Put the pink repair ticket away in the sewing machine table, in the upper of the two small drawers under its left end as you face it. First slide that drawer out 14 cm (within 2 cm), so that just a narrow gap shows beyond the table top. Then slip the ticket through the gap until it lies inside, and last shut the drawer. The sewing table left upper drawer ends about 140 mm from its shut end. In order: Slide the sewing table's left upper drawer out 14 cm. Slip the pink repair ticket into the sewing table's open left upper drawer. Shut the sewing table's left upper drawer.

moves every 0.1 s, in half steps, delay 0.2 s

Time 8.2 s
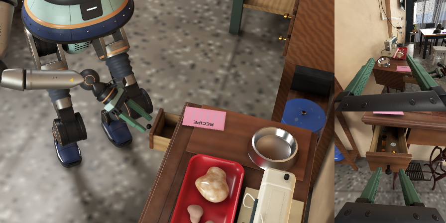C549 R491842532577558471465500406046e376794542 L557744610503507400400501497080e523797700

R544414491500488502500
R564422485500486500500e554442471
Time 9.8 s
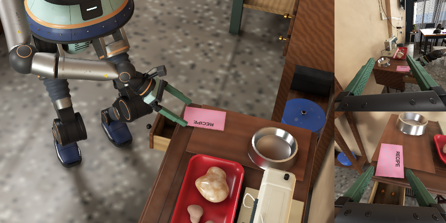C549 R523821525580559486483500401080e405773535 L557744610503507400400501497080e523797700

hold
hold
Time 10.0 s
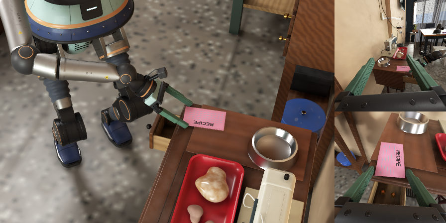C549 R524823525580559486483500401080e405774535 L557744610503507400400501497080e523797700

R500500500500500500493
hold
hold
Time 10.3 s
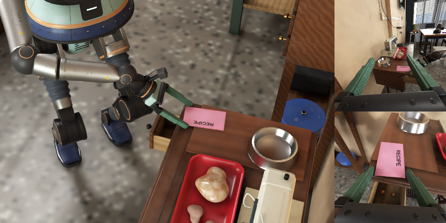C549 R524823525580559486483500401080e406774535 L557744610503507400400501497080e523797700

R500500500500500500496
hold
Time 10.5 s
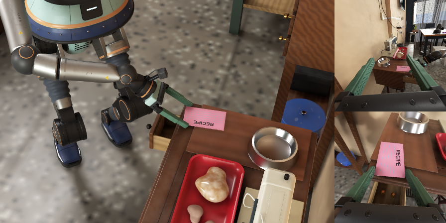C549 R524823525580559486483500401076e406774535 L557744610503507400400501497080e523797700

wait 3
R498484500500502500500
R490468502
R470472507500504500500
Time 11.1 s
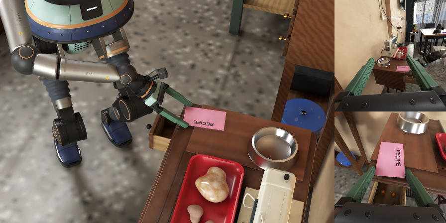C549 R524823525580559486483500401075e406774535 L557744610503507400400501497080e523797700

R446486513502506500500
R426494519502506500500
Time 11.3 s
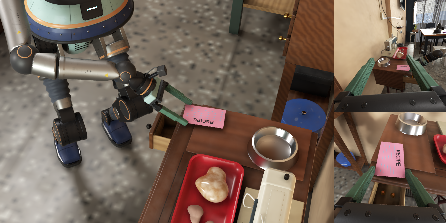C549 R523820525580558485482500402075e404773535 L557744610503507400400501497080e523797700

R414498523500508500500
R408500526500508502500
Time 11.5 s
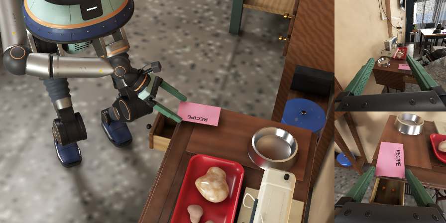C549 R517817526579559484480500402075e399773533 L557744610503507400400501497080e523797700

R408500526500508504500
R412502525502508508500
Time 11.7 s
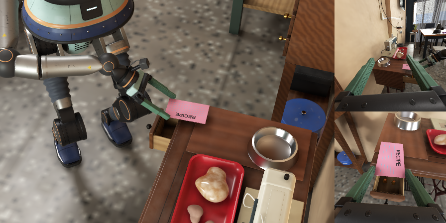C549 R508817529579559481477500403075e390775532 L557744610503506400400501497080e523797700

R422502523506508514500
R446508517506504520500
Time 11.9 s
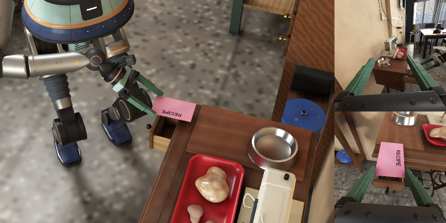C549 R497817531578559479474500403075e381776532 L557744610503506400400501497080e523797700

R472516508506502524500
R488518504506502522500
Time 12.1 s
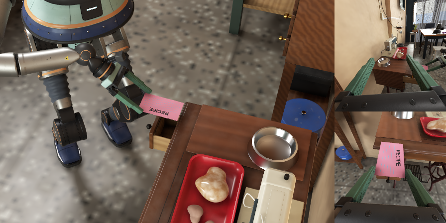C549 R488817534574563477471500404075e374775532 L557744610503506400400501497080e523797700

R498514502506500516500
R502508500504500510500
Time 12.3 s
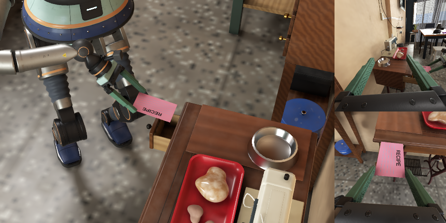C549 R485818535568570478470500405075e375772531 L557744610503506400400501497080e523797700

hold
hold
